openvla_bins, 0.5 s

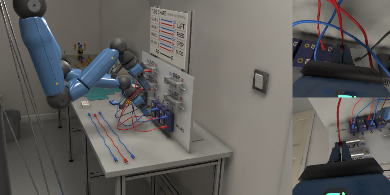R 1 -48 1525, 52 73 44, -35 -30 89, 11. L 2 87 1863, 53 72 44, -35 -29 89, 11. Base. Camera 734, 2 -95 -31

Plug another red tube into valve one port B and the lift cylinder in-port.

128 128 128 128 128 128 1 134 127 130 128 128 128 1 128 128 128
